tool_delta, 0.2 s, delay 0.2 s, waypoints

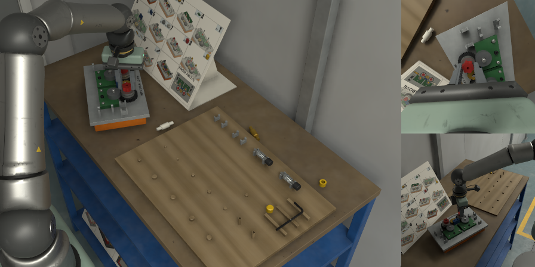R -212 945 1149, 0 100 0, -100 0 7, 27. Base. Camera 1040, 0 71 71, 100 0 0

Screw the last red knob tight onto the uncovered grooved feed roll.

R499501499501500504489 B500501500
